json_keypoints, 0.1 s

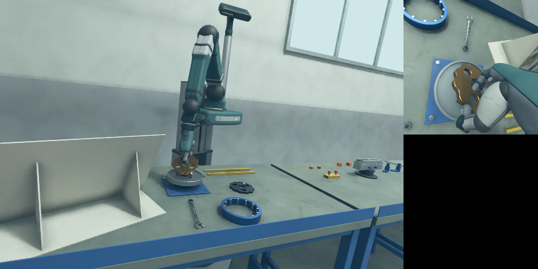R 277 -318 112, -24 35 -90, 50 -75 -43, 19, tips 17 24 107, 18 70 109, 6 45 63. Base. Camera 1010 -874 404, -75 63 -18, 63 77 10
{"arm": {"points": [306.3, -359.9, 220.8, 267.5, -302.9, 120.7, 286.9, -332.1, 104.1], "thumb": [17.1, 23.8, 106.6], "index": [17.8, 70.5, 108.9], "middle": [6.3, 44.7, 62.9]}, "base": [0.0, 0.0, 0.000]}

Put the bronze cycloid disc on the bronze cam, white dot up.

{"arm": {"points": [302.8, -352.9, 218.0, 271.3, -306.5, 111.2, 283.5, -325.3, 102.2], "thumb": [17.3, 37.8, 102.3], "index": [20.5, 52.6, 98.9], "middle": [6.3, 44.8, 62.8]}, "base": [-0.1, 0.0, 0.000]}
